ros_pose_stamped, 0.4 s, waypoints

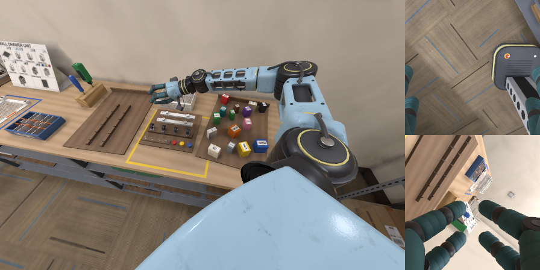R 613 -214 1029, 63 69 -35, -22 60 77, 11, tips 18 -14 131, 19 14 131, -19 14 131, -19 -15 131. L 378 426 1142, 0 0 -100, 0 -100 0, 112, tips 19 66 131, 19 -66 131, -19 -66 131, -19 66 131. Base. Head -41 53. Camera 109 -49 1401, 45 -40 -80, -66 -75 0
right_pose: {position: {x: 0.6134, y: -0.2136, z: 1.0289}, orientation: {x: 0.057, y: 0.821, z: 0.446, w: 0.353}}
right_gripper: {position: 0.0112}
right_thumb: {thumb_x: 0.0183, thumb_y: -0.0137, thumb_z: 0.1313}
right_index: {index_x: 0.0186, index_y: 0.0137, index_z: 0.1315}
right_middle: {middle_x: -0.0186, middle_y: 0.0142, middle_z: 0.1311}
right_ring: {ring_x: -0.0186, ring_y: -0.0146, ring_z: 0.1315}
left_pose: {position: {x: 0.3776, y: 0.4261, z: 1.1422}, orientation: {x: 1.000, y: 0.000, z: -0.001, w: 0.002}}
left_gripper: {position: 0.1117}
left_thumb: {thumb_x: 0.0186, thumb_y: 0.0661, thumb_z: 0.1311}
left_index: {index_x: 0.0186, index_y: -0.0661, index_z: 0.1310}
left_middle: {middle_x: -0.0186, middle_y: -0.0661, middle_z: 0.1310}
left_ring: {ring_x: -0.0186, ring_y: 0.0661, ring_z: 0.1310}
base: {forward: 0.0000, left: 0.0000, turn_left: 0.000}
head: {pan: -0.724, tilt: 0.921}

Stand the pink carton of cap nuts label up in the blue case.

right_pose: {position: {x: 0.4709, y: -0.4340, z: 0.9434}, orientation: {x: 0.145, y: 0.954, z: 0.222, w: 0.139}}
right_gripper: {position: 0.0121}
right_index: {index_x: 0.0186, index_y: 0.0138, index_z: 0.1315}
right_middle: {middle_x: -0.0186, middle_y: 0.0152, middle_z: 0.1311}
right_ring: {ring_x: -0.0186, ring_y: -0.0149, ring_z: 0.1307}
left_pose: {position: {x: 0.3775, y: 0.4260, z: 1.1423}, orientation: {x: 1.000, y: 0.000, z: 0.000, w: 0.000}}
base: {forward: -0.0003, left: -0.0004, turn_left: 0.000}
head: {pan: -0.721, tilt: 0.920}
